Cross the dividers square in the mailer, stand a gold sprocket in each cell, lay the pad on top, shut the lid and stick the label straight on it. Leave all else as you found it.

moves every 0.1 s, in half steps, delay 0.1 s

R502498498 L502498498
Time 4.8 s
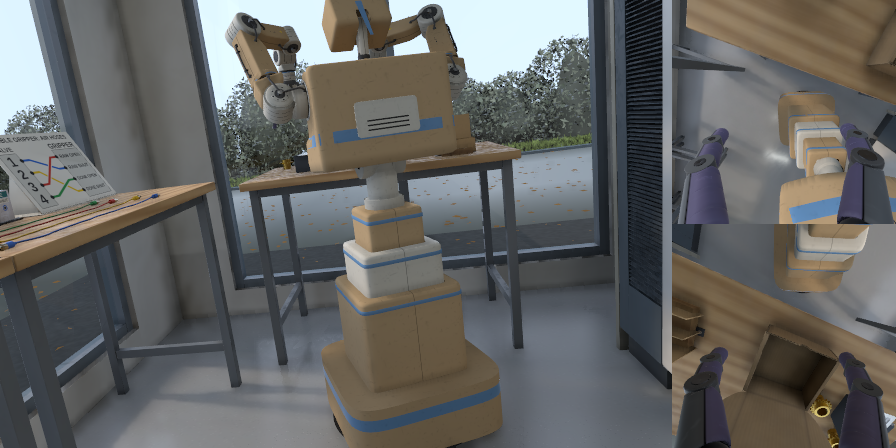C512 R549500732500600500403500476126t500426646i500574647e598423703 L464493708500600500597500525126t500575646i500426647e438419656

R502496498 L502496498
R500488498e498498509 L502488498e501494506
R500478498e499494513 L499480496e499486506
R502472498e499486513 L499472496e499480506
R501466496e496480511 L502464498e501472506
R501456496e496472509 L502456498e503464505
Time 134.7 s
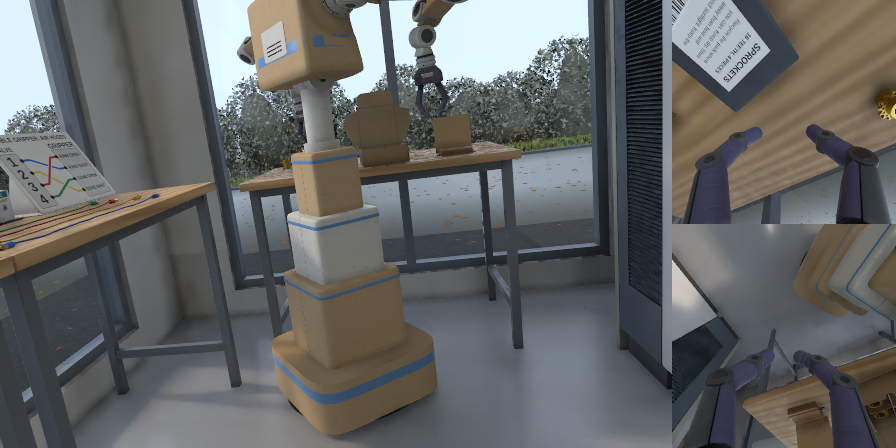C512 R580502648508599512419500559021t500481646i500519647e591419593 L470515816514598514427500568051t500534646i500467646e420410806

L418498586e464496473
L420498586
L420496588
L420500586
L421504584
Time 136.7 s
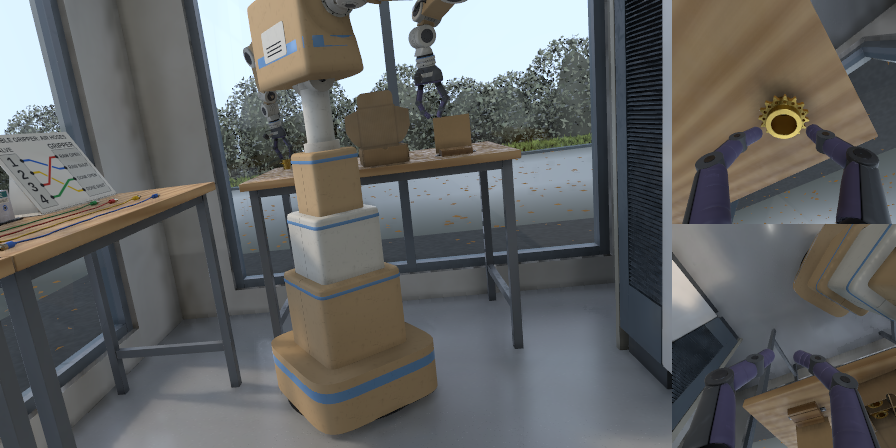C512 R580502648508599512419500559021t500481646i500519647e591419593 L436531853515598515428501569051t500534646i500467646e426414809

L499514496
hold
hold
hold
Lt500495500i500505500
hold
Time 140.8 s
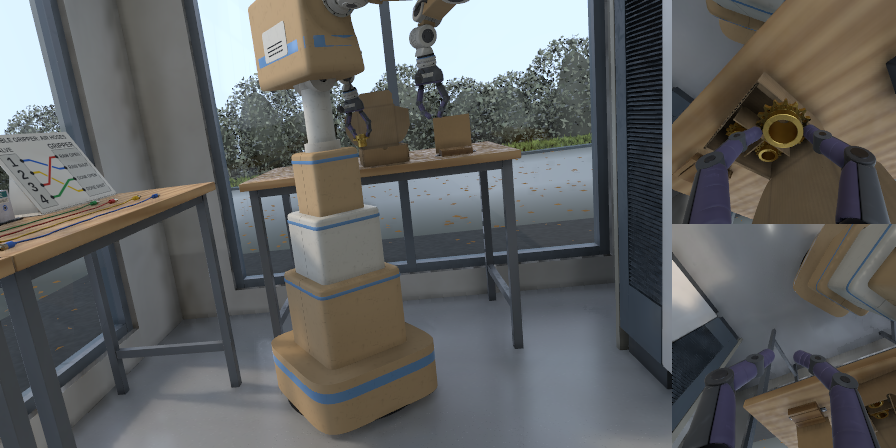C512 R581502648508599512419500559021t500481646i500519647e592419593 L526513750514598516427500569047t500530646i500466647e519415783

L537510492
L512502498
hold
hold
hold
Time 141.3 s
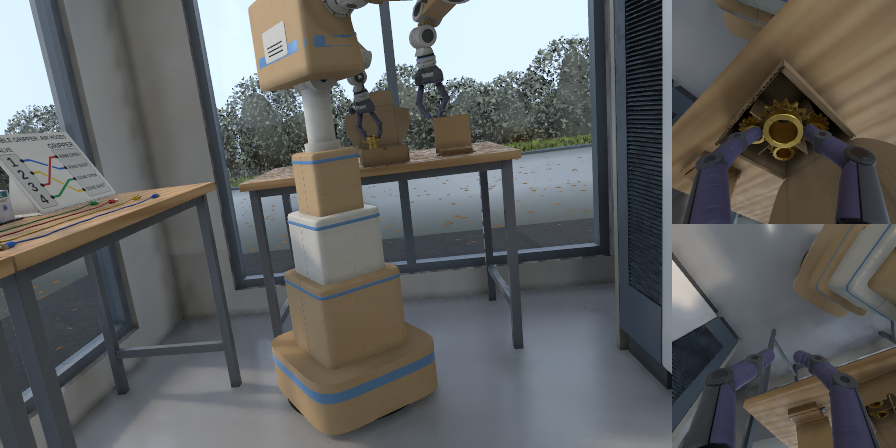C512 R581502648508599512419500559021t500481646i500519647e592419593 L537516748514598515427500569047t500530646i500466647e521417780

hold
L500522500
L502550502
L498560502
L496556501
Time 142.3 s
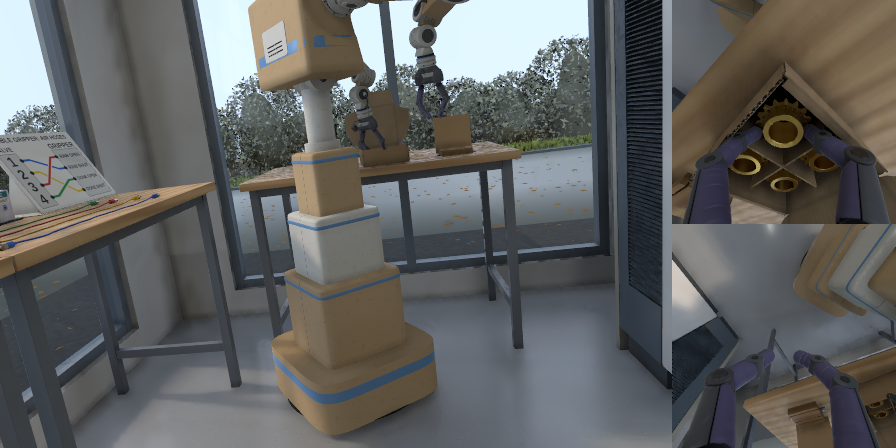C512 R581502648508599512419500559021t500481646i500519647e592419593 L537532748514598515427500569047t500530646i500466647e519428778

hold
R499496496512482500500 Lt500480494
R504496489524464497500 L498498498t500486496i500524493
R507496482530458496500 Lt500497499i500510498
R509496484532458495500 L495492497t500505500i500499500
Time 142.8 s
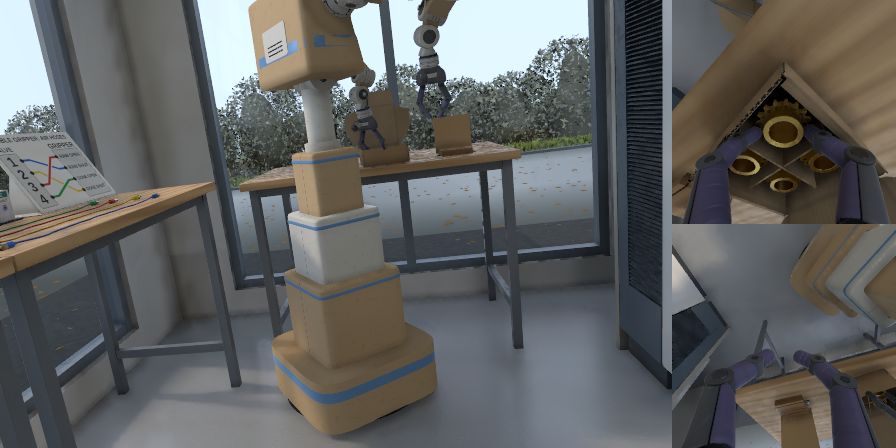C512 R581502647506597524410495544021t500481646i500519647e586418583 L537533748514598515427500569047t500531646i500466647e519428778

R510494488531458494500 L493466497t500506500i500498500
R510494488531458494500 L491436496500502500500i500495500
R510494488532458495500 L491416494500512500500i500497500
R512494487532458495500 L494410491500524502500
R511494485531458494500 L498424492501534504500e507434507
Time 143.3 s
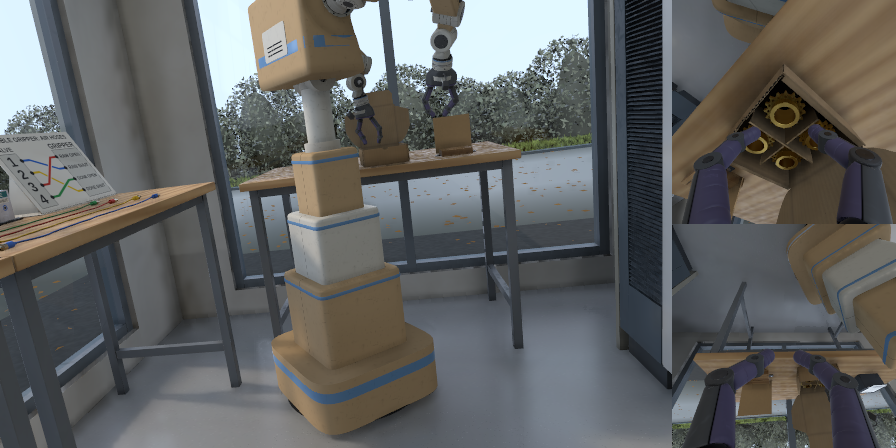C512 R584502644496588547401491509021t500481646i500519647e571414564 L536521746515598514430501571055t500536646i500465646e520421780

R511496485531458494500 L503438493499542504500t500499500
R510496488532458495500 L503448495498546502500
R508496490528460496500 L504456497498544502500
R503496495518476496500 L502474498498526502500
hold
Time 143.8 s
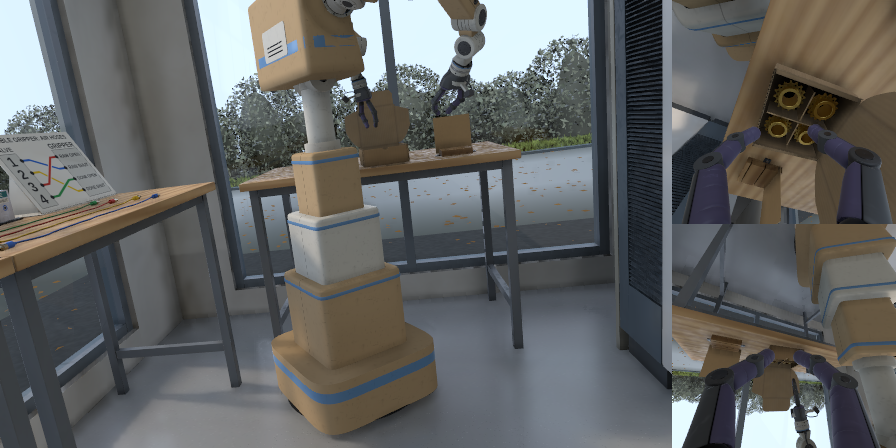C512 R587501641476571566406500467021t500481646i500519647e570415564 L537504744517598506463500593055t500536646i500465646e519407784

L498496500500502500500
hold
hold
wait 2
R498498502
hold
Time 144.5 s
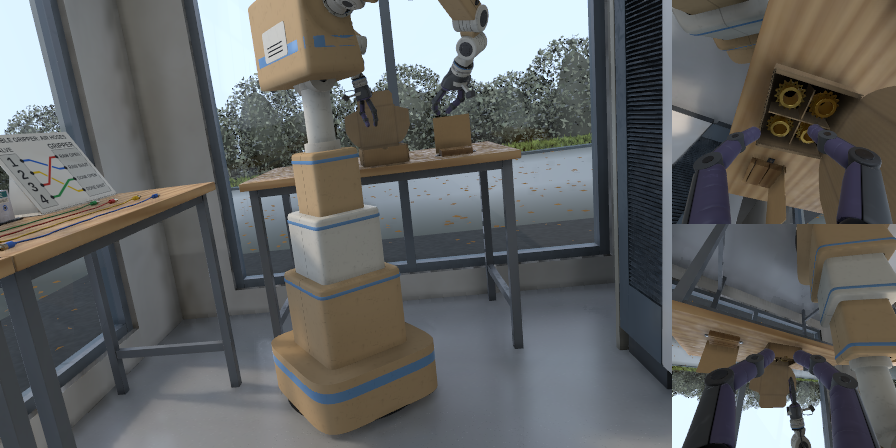C512 R587501641476571567406500466021t500481646i500519647e570415564 L538504744516598506465500594055t500536646i500465646e519406784

R496498503
hold
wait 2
B500500502
B501498508
L496498501 B502495517
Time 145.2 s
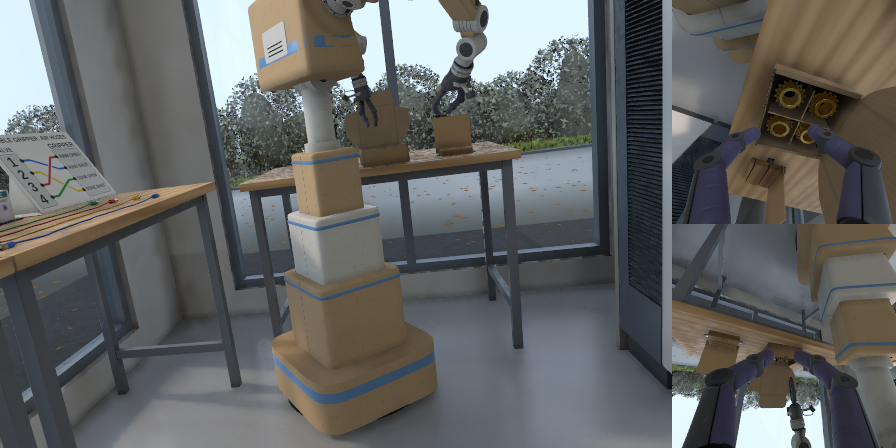C512 R587501642476571566406500465021t500481646i500519647e571415564 L537504744516598506464500593055t500536646i500465646e519406784

B503492527
B504489535
B506487543
B507484552
B507482559
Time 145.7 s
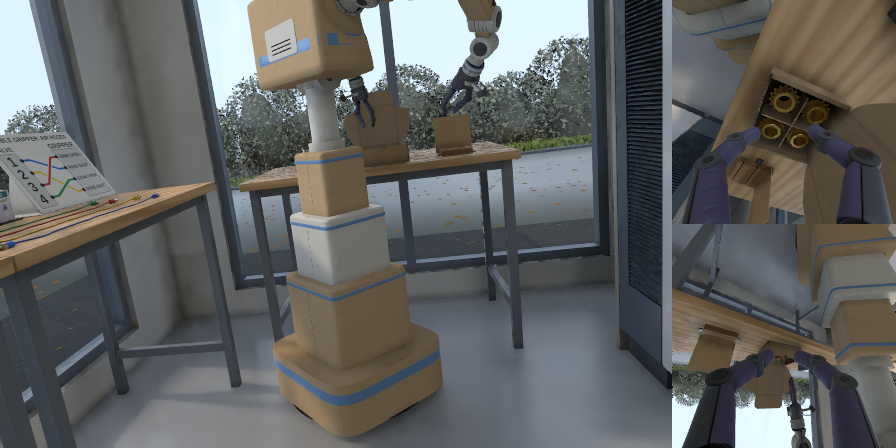C512 R595501649469571563410500456021t500481646i500519647e587415571 L534504746516598508455500589055t500536646i500465646e511406784

B508481564
B509479569
B510478575
B511477579
B511476581
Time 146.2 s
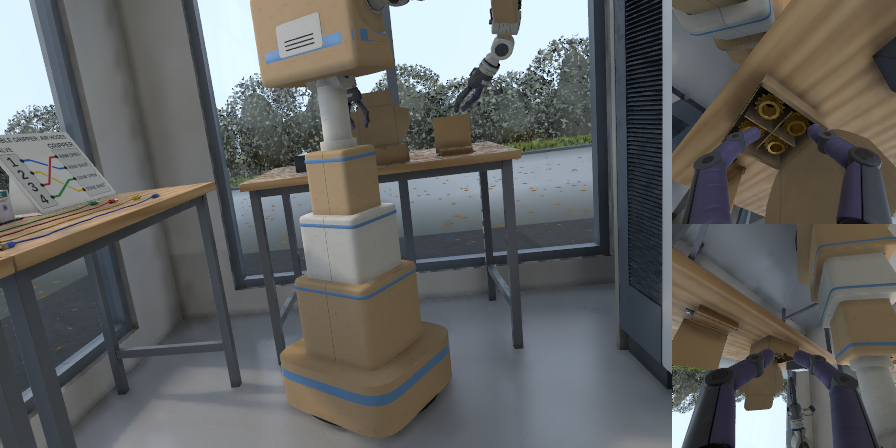C512 R610501673452571552426500432021t500481646i500519647e620415592 L525504749513598512432500573055t500536646i500465646e494406780

B511475581
B511475582
L498498498 B511476581
B510476579
B510477576
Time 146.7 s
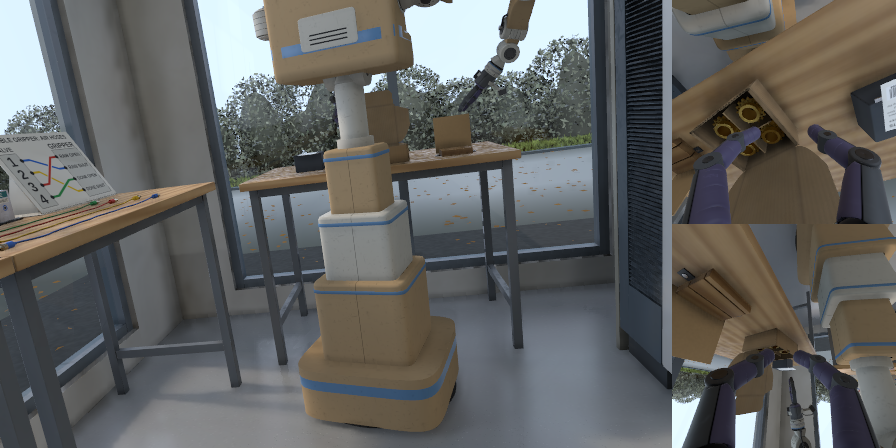C512 R619501703439571535450500413021t500481646i500519647e653415629 L514504750509598515413500549055t500536646i500465646e476406770

B510478573
B509480568
B508482562
B507483556
B506485550
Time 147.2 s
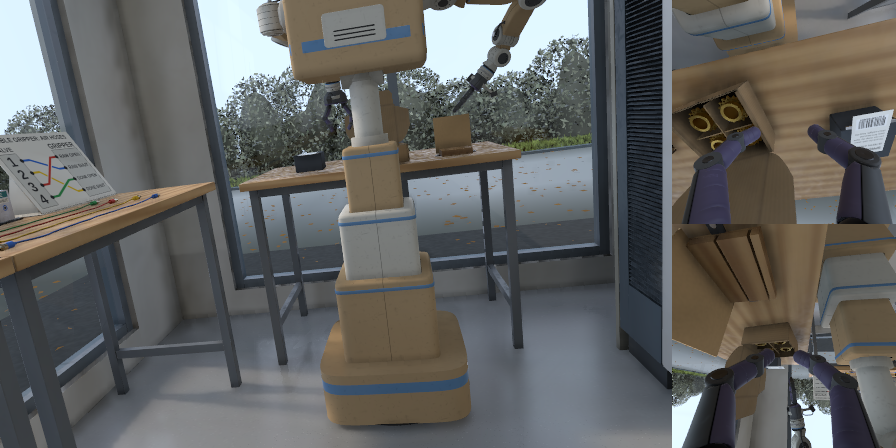C512 R619501727432571520472500404021t500481646i500519647e671415667 L506504748505598517404500527055t500536646i500465646e463406757

B505488541
B504490532
B503493523
B502496515
hold
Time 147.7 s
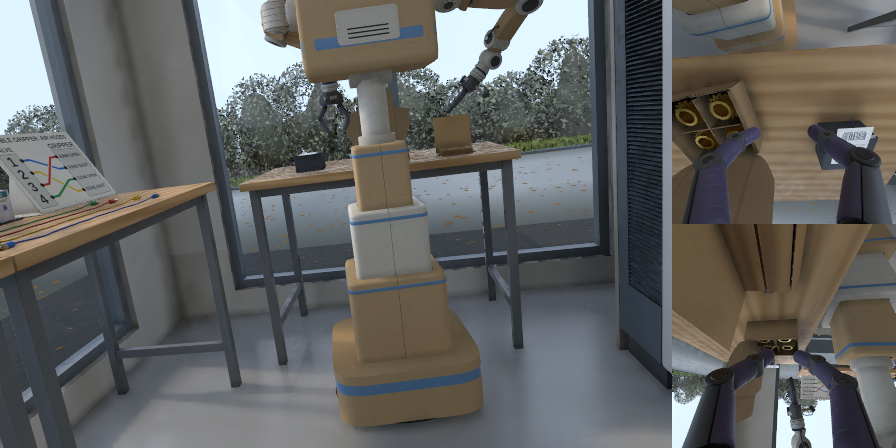C512 R616501742430571510486500401021t500481646i500519647e676415690 L501504746503598517401500513055t500536646i500465646e457406749

hold
hold
hold
R503496504 Li500501500
R525484534 Lt500488500i500512500
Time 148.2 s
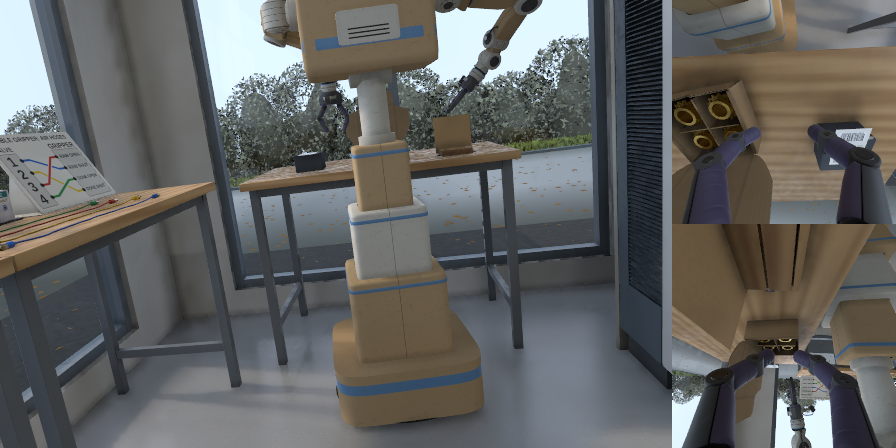C512 R615501742430571510487500401021t500481646i500519647e676415691 L501504746502598517401500512055t500536646i500465646e457406748

R548474564500498500500 L497496496
R555472578 Lt500489500i500512500
R549474580 Lt500496499i500507498
R519494561 Lt500497500i500503500
R490514543 Lt500494499i500508498
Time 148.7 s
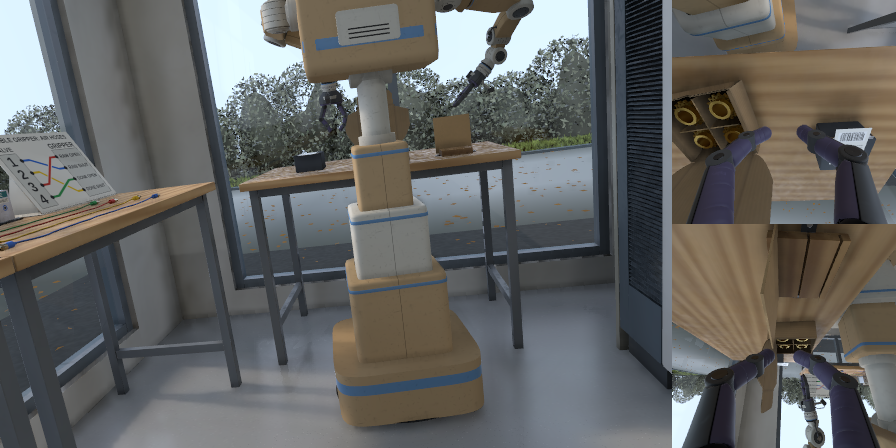C512 R628496760429570509487500401021t500481646i500519647e673417702 L501504746502598517401500512027t500523645i500479646e457406748

R482516522 Lt500499501i500500501
R489506508500500498500 Lt500495499i500509498
Lt500502501i500497501
hold
hold
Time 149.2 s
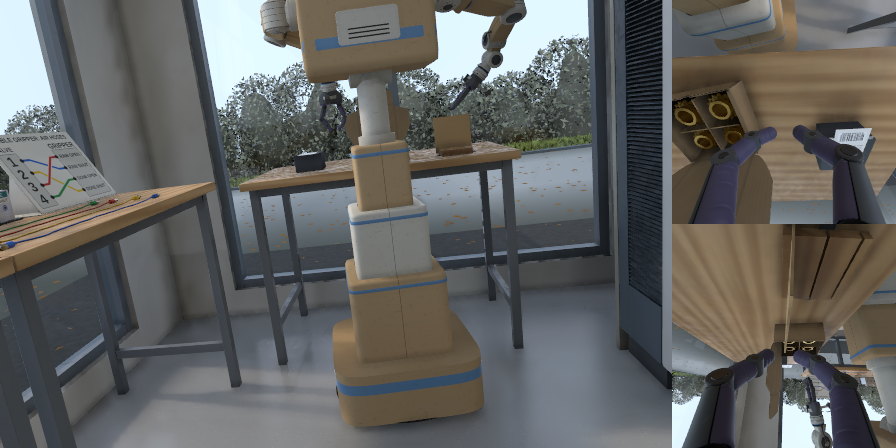C512 R626499765430571508488500401021t500481646i500519647e670419709 L501504746502598517401500512020t500519646i500483645e457406748

hold
R491518496t500505500i500495500
R485538495
R485540497t500505500i500495500
R487530497t500505500i500494500
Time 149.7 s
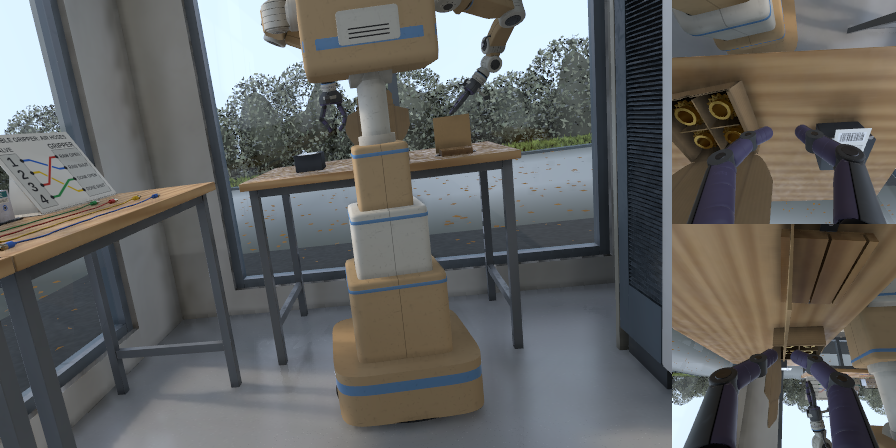C512 R624503764430571508488500401015t500485646i500516647e669422710 L501504746502598517401500512025t500521646i500479646e457406748

R491516496t500505500i500495500
Rt500505500i500494500
Rt500505500i500494500
Rt500505500i500494500
Rt500505498i500492496
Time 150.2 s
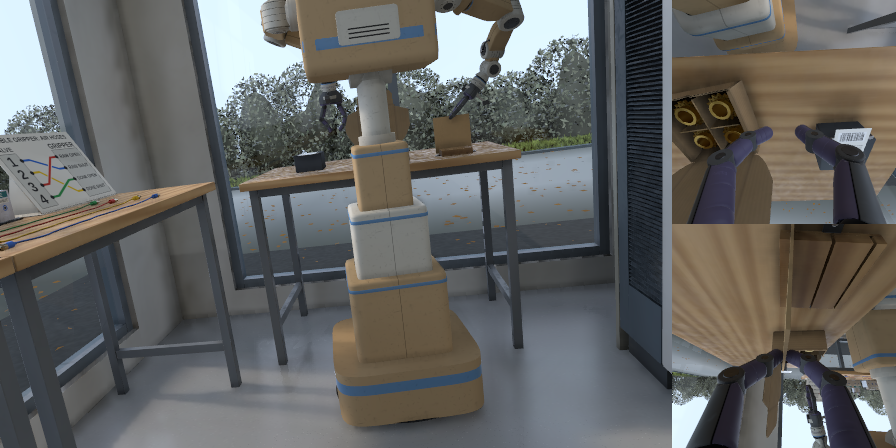C512 R623508764430571508488500401000t500492647i500509648e668424711 L501504746502598517401500512025t500521646i500479646e457406748

R498498498t500510494i500483490
Rt500515491i500476486
Ri500478487
R497492496t500515492i500477488
R496466493504500499500
R493444485510498500500
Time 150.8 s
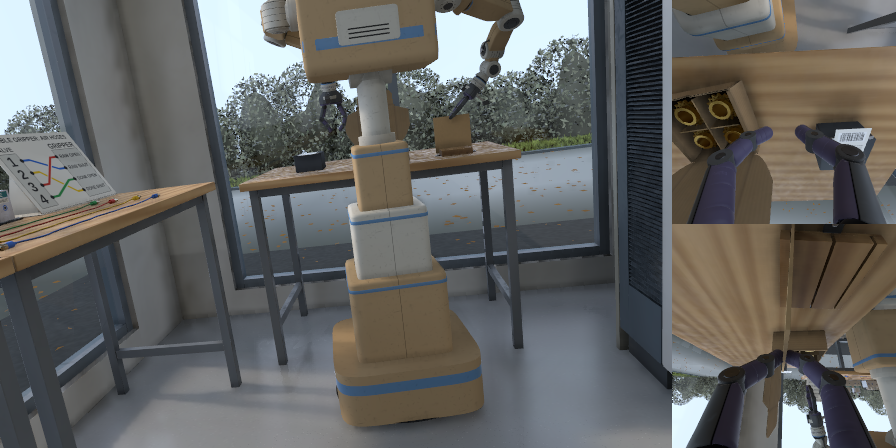C512 R623508764430571508488500401000t500493645i500507646e668424710 L501504746502598517401500512025t500521646i500479646e457406748

R484450464524494499500
R475470448536490499500
R469480439543488499500
R467486439545488499500
R460490445545490499500
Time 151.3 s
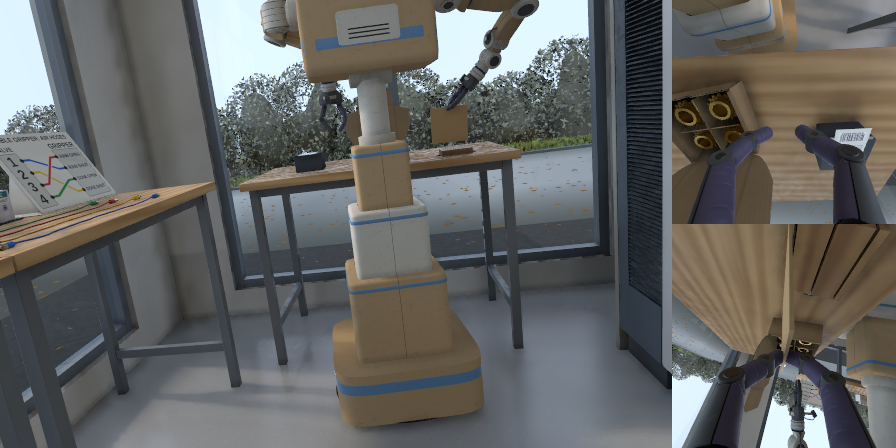C512 R618498755430568521494524403000t500493645i500507646e675417693 L501504745502598517401500512025t500521646i500479646e457406748

R449494449547492500500
R430500457545494501500
R412506467545496501500
R393512477545498501500
R381518486541500502500e476586550
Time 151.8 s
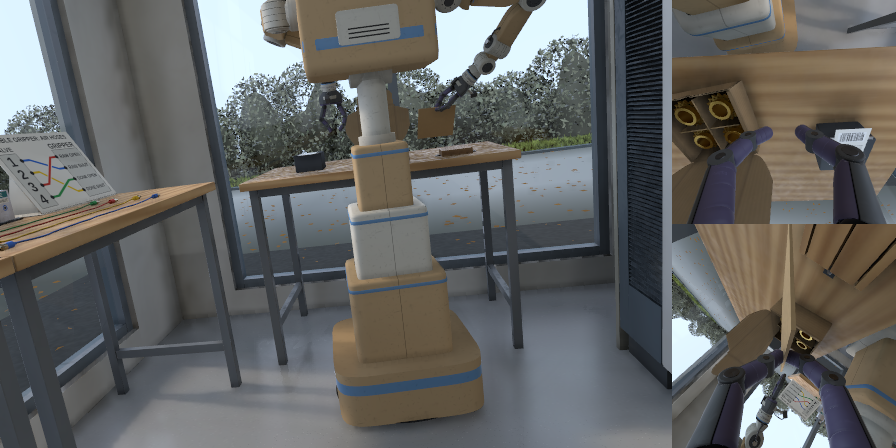C512 R602498744429556542502561421000t500493645i500507646e677416685 L501504745502598517401500512025t500521646i500479646e457406748

R376522491539500500500e460608553
R376524491537500501500e444622546
R378530491531502502500
R378532491525502501500
R378532491522500499500
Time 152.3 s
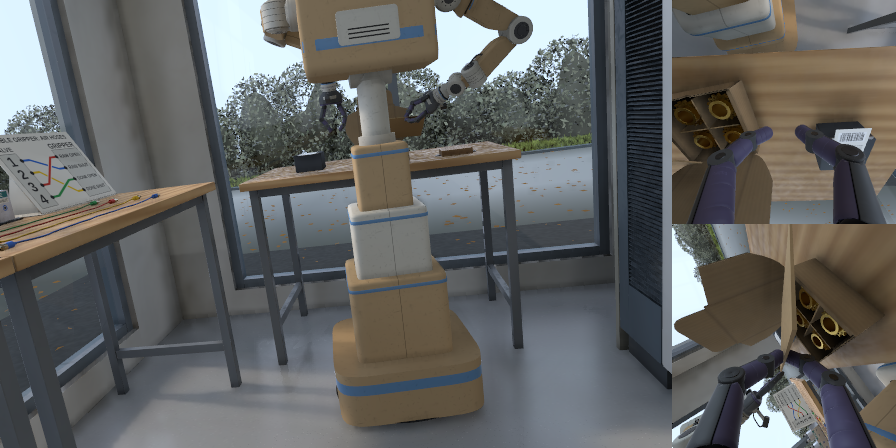C512 R571504743428538558501584446000t500493645i500507646e665444697 L501504746502598517401500512025t500521646i500479646e457406748

R386530491520500500500
R425520493512502500500
R471506496
hold
hold
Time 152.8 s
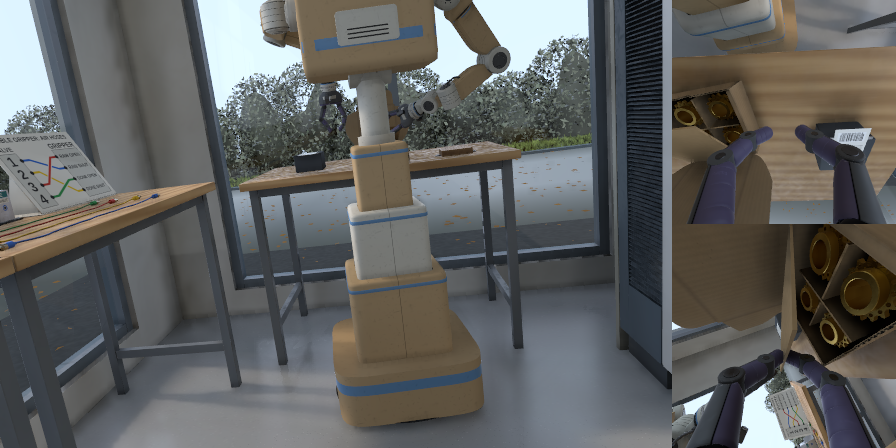C512 R549510742428530563501590457000t500493645i500507646e647463698 L501504746503598517401500512025t500521646i500479646e457406748

hold
hold
R498514500506500499500
R499530504510500500500
R499532504510500500500
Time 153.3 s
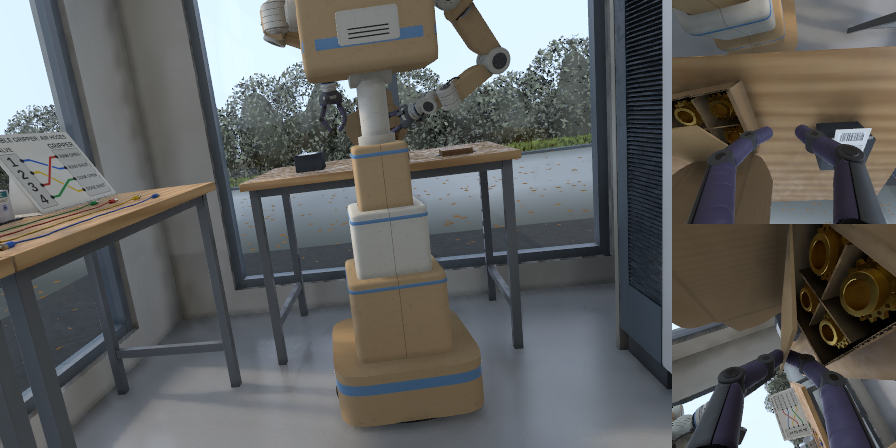C512 R549511742428530563501591459000t500493645i500507646e646464697 L501504746502598517401500512025t500521646i500479646e457406748

R498528500508500500500
R500526498508500500500
R499522496508500500500
R499512496506500499500
R498502498
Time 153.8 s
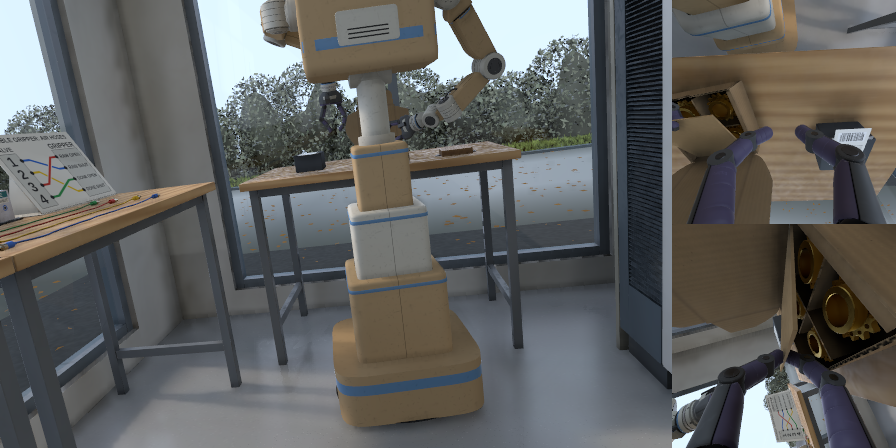C512 R549519743428523565500594466000t500493645i500507646e641468695 L501504746502598517401500512025t500521646i500479646e457406748

hold
hold
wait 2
R502496498
hold
hold
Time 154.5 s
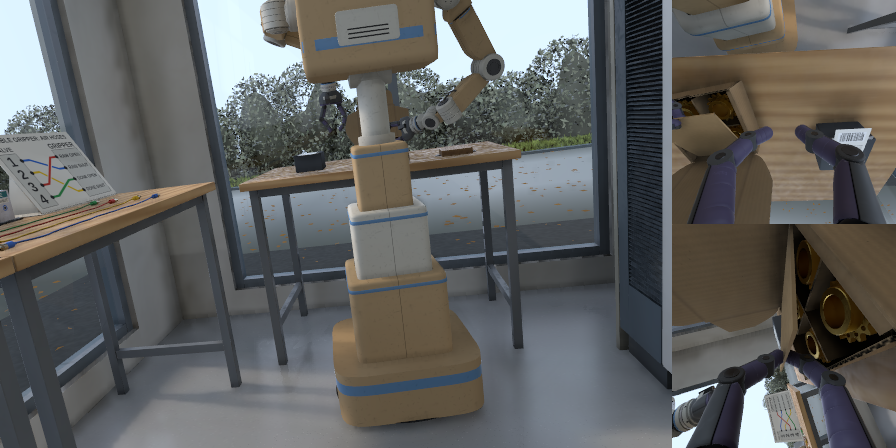C512 R549520743428523566501595467000t500493645i500507646e641468695 L501504746502598517401500512025t500521646i500479646e457406748

hold
R500498498496500499500t500508497i500488495
R500498500490500500500t500501500i500499500
R498496502480500500500t500498500i500502500
R498496502469500500500t500496499i500504499e519476531
R498498502461500498500t500489499i500510499
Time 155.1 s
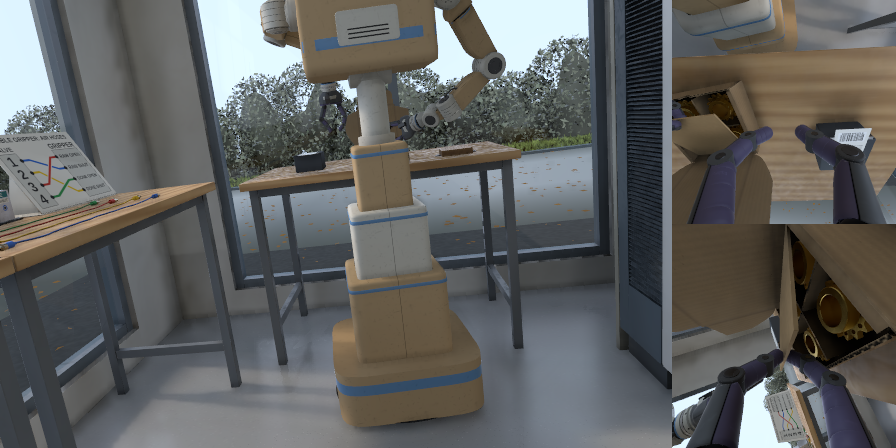C512 R549520743428528564501592460000t500492646i500509647e643467696 L501504746502598517401500512025t500521646i500479646e457406748

R498500502457500499500t500482500i500517499
R499500504455498499500t500487501i500514500
R497502505455498499500i500508501
R497504507455498499500
R499504506455498499500
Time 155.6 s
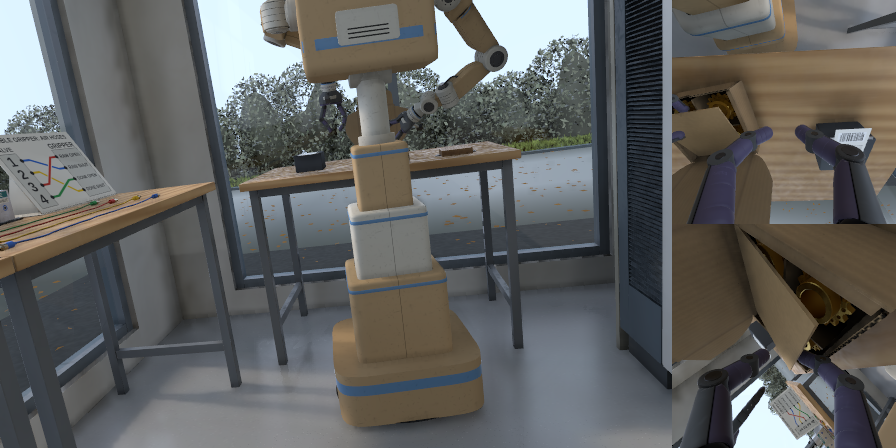C512 R549521744428549550501572431033t500475646i500524646e648459706 L501504746502598517401500512025t500521646i500479646e457406748

R500506508457498499500
R500506508459498498500
R499506506463500497500
R498506502469500498500i500499499
R498500492481498498500
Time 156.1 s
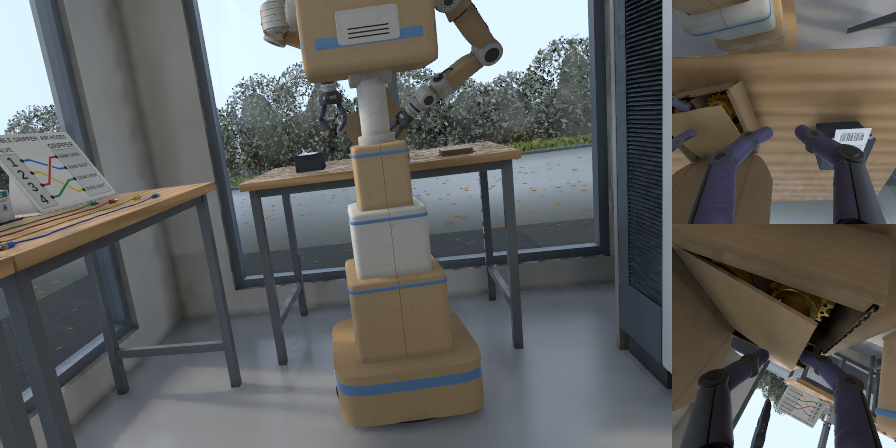C512 R549524746429565526501538407035t500474646i500526647e648451717 L501504746502598517401500512025t500521646i500479646e457406748

R498492480
R500486471
R499480467500500500500
R499484476
hold
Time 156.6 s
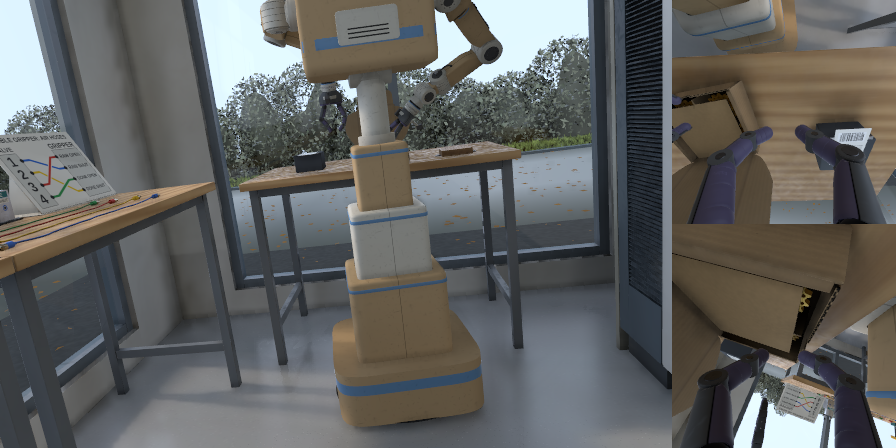C512 R549522741429568520502530404034t500474646i500524646e649450717 L501504745502598517401500512025t500521646i500479646e457406748

hold
R497498496
hold
hold
R522456506493498507500t500504500i500497500 L498500511514514491500
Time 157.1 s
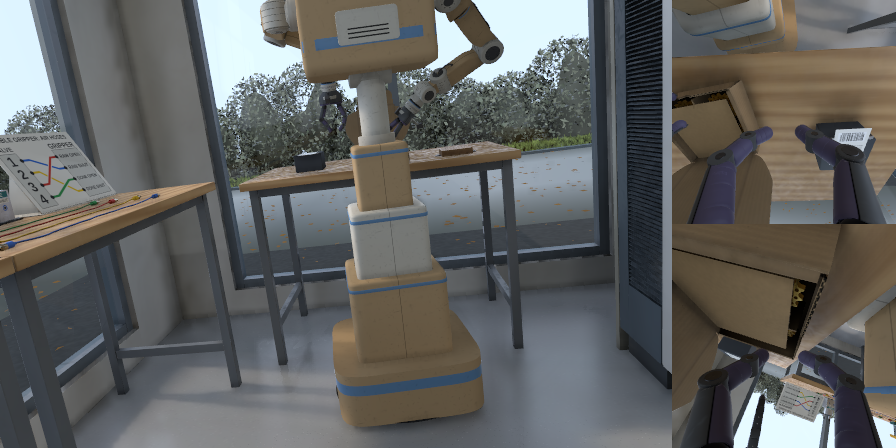C512 R549521739429568519502529404034t500474646i500524646e649450717 L501504746502598517401500512025t500521646i500479646e457406748

R544414515487498515500t500505499i500494499 L497502525527528482500
R556406535483498518500t500503500i500497500e553422501 L496504531532534479500
R556416554481496518500t500505498i500493498 L496504531532536477500
R556424564482496520500t500499500i500501500 L496502531532536477500
R558424572482496520500t500499501i500501501 L494504532534536477500
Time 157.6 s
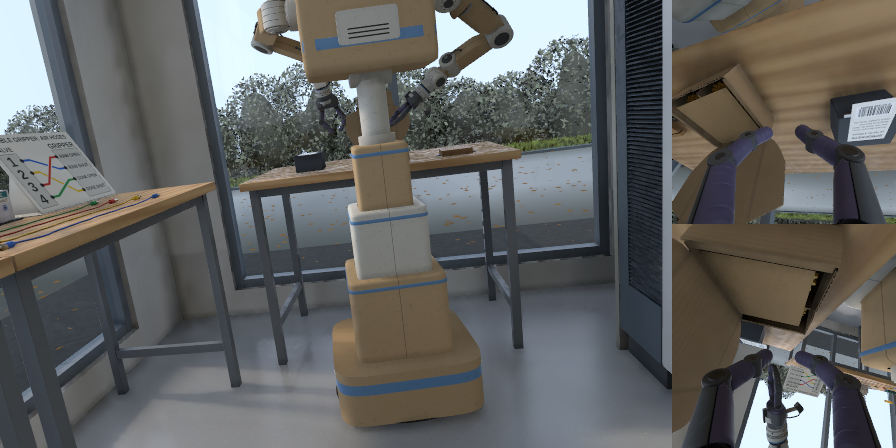C512 R558506745422562513500521402025t500479646i500520646e660436716 L502505752519593532406508533025t500521646i500479646e441412744

R558428572482496520500 L494502532536534476500
R556428574482496520500i500501501 L491502535536534476500e410552421
R548430576483498518500 L492500538538534476500e434544430
R532438577487498515500 L494502540538536476500e455546438
R503452575492498510500 L496502542538536476500e474542454
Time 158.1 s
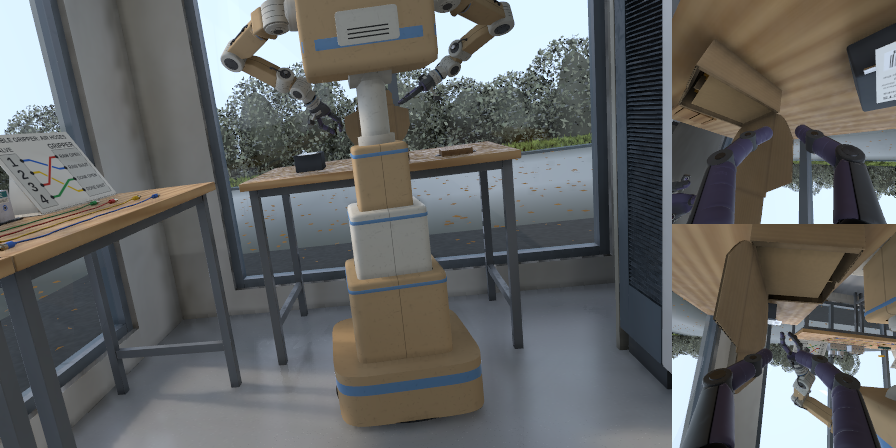C512 R574485766412547500501503400026t500478646i500521647e662426719 L502506762551572547426510566025t500521646i500479646e416426726

R478468564 L499504543534534477500e498532482
R479482539 L512502551529526480500
R491492514 L525500554520518486500
L521498534511510494500
L511496512
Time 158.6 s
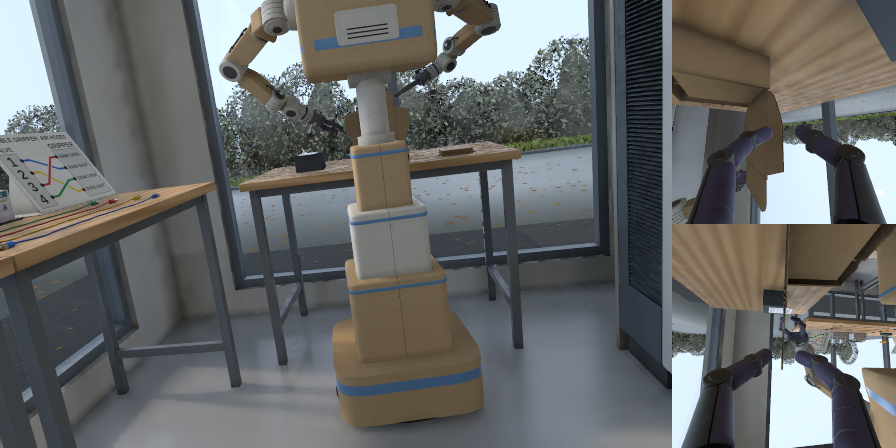C512 R573478780410543498502499400026t500478646i500521647e654424728 L504507776575548546447501585025t500521646i500479646e416434723

hold
hold
hold
hold
hold
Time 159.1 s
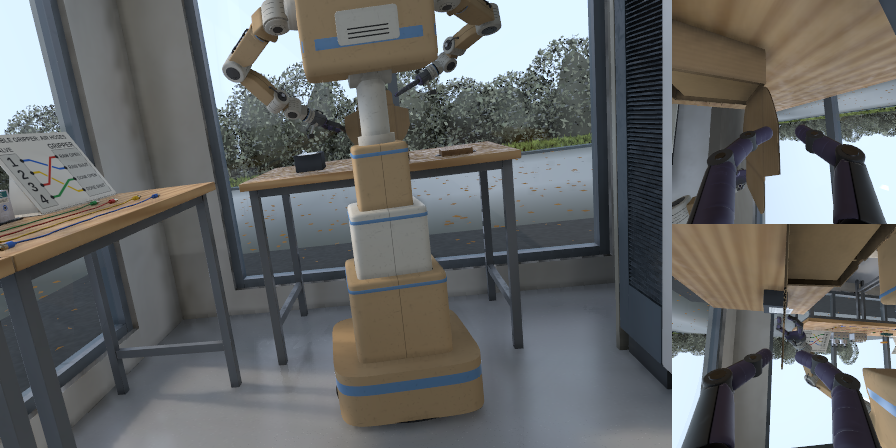C512 R573478780410543498502499400026t500478646i500521647e654424728 L506507777576547546448500586025t500521646i500479646e418435724

hold
L502496498
hold
L502498498
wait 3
R479498498t500506500i500495500
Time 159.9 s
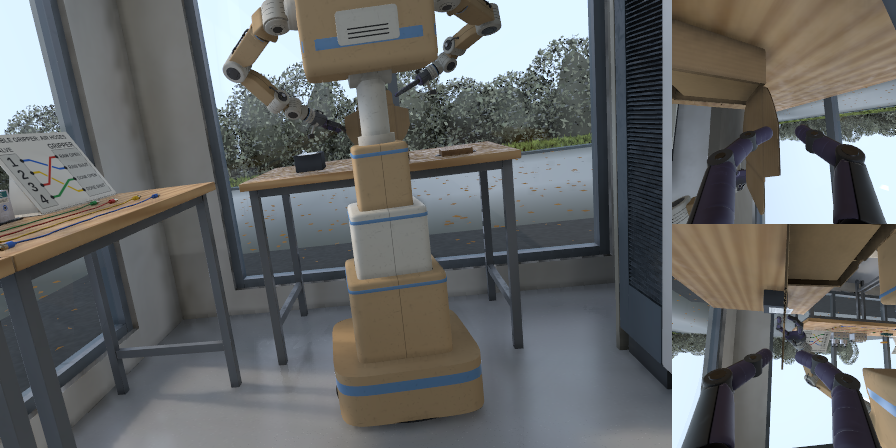C512 R573478780410543498502499400026t500478646i500521647e655424728 L506507777575547546448500586025t500521646i500479646e418435724

R459498498
R454496497t500506500i500495500
R463496497500500500500t500506500i500495500
R477498497t500506500i500495500
Rt500506500i500495500
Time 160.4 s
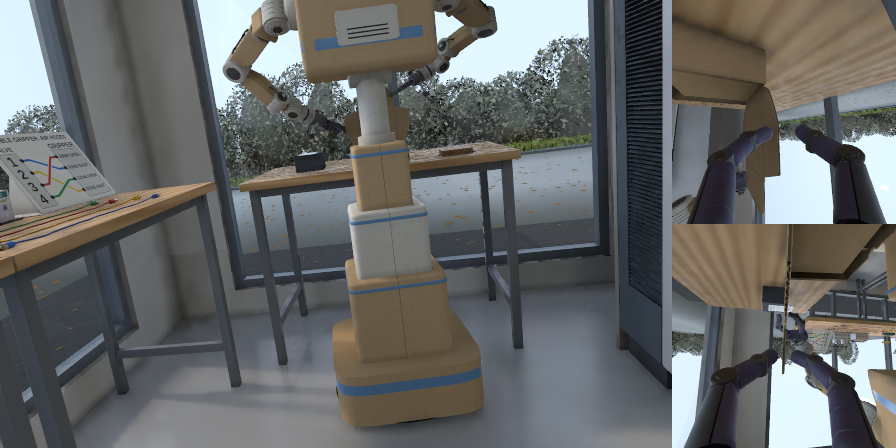C512 R564477780410543498502499400013t500486646i500515647e651426731 L506507777575547546448500586025t500521646i500479646e418435724

Rt500506500i500495500
Rt500505500i500495500
Ri500495500
R499496496502500502500t500505497i500493497 L500496498
R499496494518500500500t500512493i500482490
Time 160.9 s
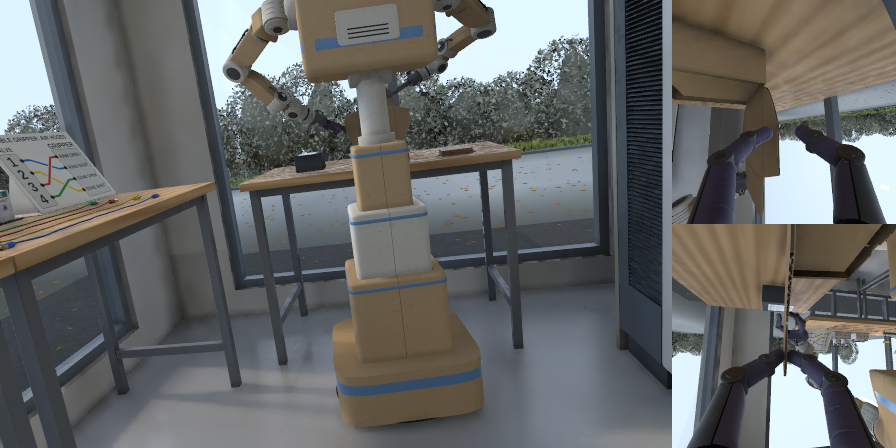C512 R564478780410543498502499400000t500493647i500510647e651426731 L506507777575547546448500586025t500521646i500479646e418435724

R498498490541500500500t500520488i500472483
R500500482568500502500t500521488i500471482
R503502473588500502500
R502508469595500503500
R502514471595500503500e524532450
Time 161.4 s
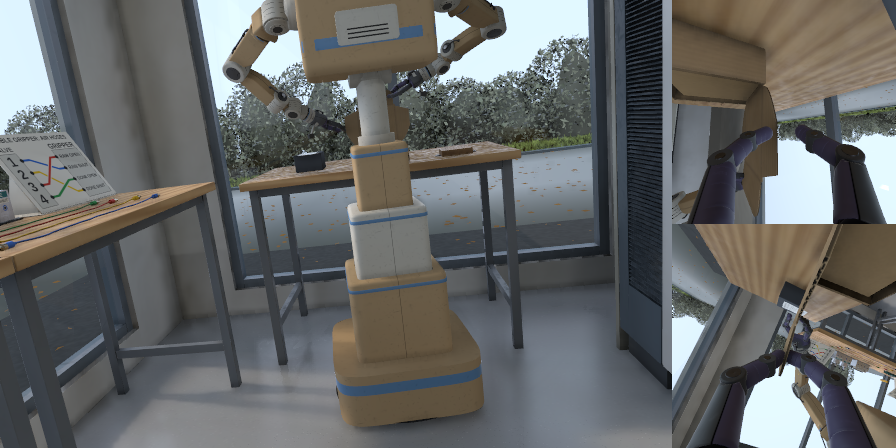C512 R563478777409538516502543410000t500494646i500508646e659429722 L506507777576547546448500586025t500521646i500479646e418435724

R501520473593502503500e510540459
R501526475586502503500
R501532477582502501500
R500538482578502500500
R501540487576502501500
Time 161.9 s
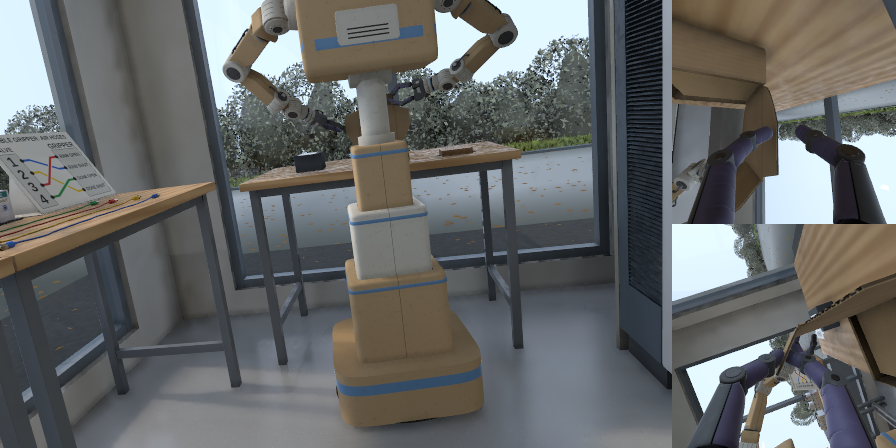C512 R563481772408515537501593463000t500494646i500507646e661439711 L506507777575547546448500586025t500521646i500479646e418435724

R501538496570502502500
R500536500564500501500
R500532502555500501500
R500522502535502501500
R502512500514502499500
